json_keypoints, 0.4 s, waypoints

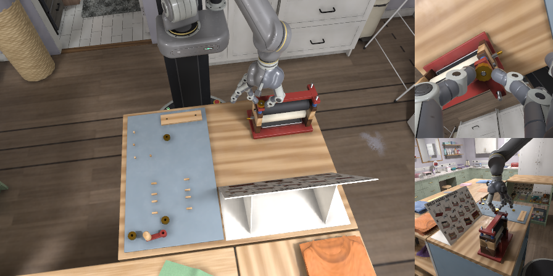R 483 238 203, 0 0 -100, -53 -85 0, 22, tips 0 -24 176, 30 94 176, 0 21 178, -30 94 176. Base. Camera 1158 -5 1055, -54 4 -84, 13 99 -4
{"arm": {"points": [482.8, 237.6, 323.3, 493.7, 255.9, 203.4, 471.4, 220.4, 203.3], "thumb": [0.0, -23.9, 175.6], "index": [30.3, 94.2, 176.2], "middle": [0.0, 21.3, 178.0], "ring": [-30.3, 94.1, 176.5]}, "base": [0.0, 0.0, 0.000]}

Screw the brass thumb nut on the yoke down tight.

{"arm": {"points": [482.7, 236.7, 323.0, 495.3, 254.0, 203.1, 469.5, 220.5, 203.0], "thumb": [0.0, -25.0, 175.7], "index": [30.3, 94.6, 176.1], "middle": [0.0, 22.1, 177.9], "ring": [-30.3, 94.8, 176.4]}}
